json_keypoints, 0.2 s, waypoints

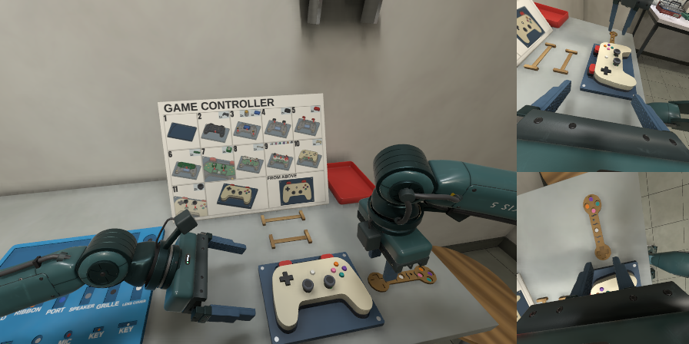R 360 -226 72, 3 -20 -98, -99 -16 0, 36. L 338 28 63, 14 -85 -50, -99 -16 0, 110. Base. Head 0 36. Camera 117 0 449, 81 0 -58, 0 -100 0
{"right": {"points": [356.6, -201.1, 189.4, 387.9, -221.4, 72.0, 332.9, -230.1, 72.1]}, "left": {"points": [320.6, 130.9, 123.0, 273.6, 17.9, 62.9, 401.6, 39.0, 62.9]}, "base": [0.0, 0.0, 0.000], "head": [-0.001, 0.620]}

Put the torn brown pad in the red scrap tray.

{"right": {"points": [361.7, -227.0, 176.8, 394.7, -256.7, 61.9, 339.7, -264.9, 61.7]}, "left": {"points": [320.6, 130.9, 122.9, 273.5, 17.9, 62.8, 401.5, 39.0, 62.8]}, "base": [0.1, 0.1, 0.000]}
